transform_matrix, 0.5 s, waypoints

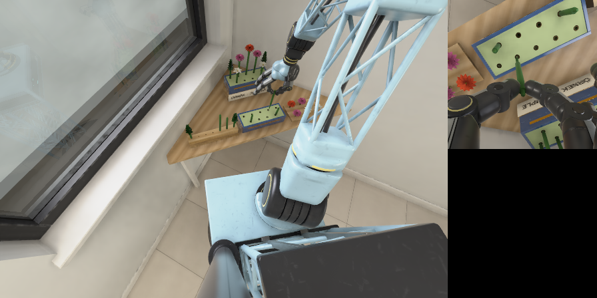R 595 -163 985, 3 8 -100, 34 94 8, 3, tips 0 -15 174, 30 95 177, 0 12 177, -30 95 176. Camera 1 193 1666, 42 -7 -90, -16 -99 0
matrix: -0.941 0.337 0.033 0.595 0.338 0.938 0.078 -0.163 -0.005 0.084 -0.996 0.985; gripper: 0.003; thumb: 0.000 -0.015 0.174; index: 0.030 0.095 0.177; middle: 0.000 0.012 0.177; ring: -0.030 0.095 0.176

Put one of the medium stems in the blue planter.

matrix: -0.941 0.335 0.043 0.594 0.338 0.937 0.084 -0.163 -0.012 0.094 -0.995 0.977; gripper: 0.000; thumb: 0.000 0.013 0.160; index: 0.030 0.094 0.177; middle: 0.000 -0.030 0.151; ring: -0.030 0.094 0.176
